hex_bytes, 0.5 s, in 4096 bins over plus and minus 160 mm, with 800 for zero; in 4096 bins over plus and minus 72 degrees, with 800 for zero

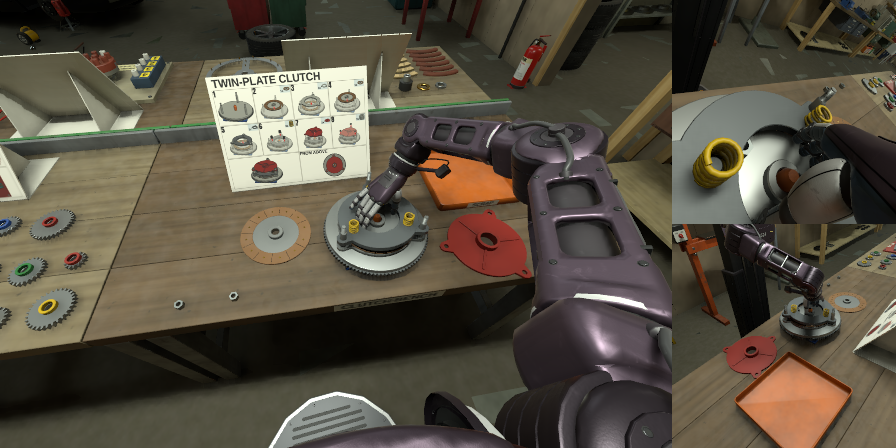R 117 507 421, 9 100 -2, -84 6 -54, 79, tips 15 14 108, 20 105 94, 3 107 103, -12 100 98, -32 103 71. Base. Head -13 52. Camera 1434, 0 79 61, 100 0 0

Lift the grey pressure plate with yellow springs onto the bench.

8008067CE8057DD800000800800800800800800800800800800800800800800800800800800800800
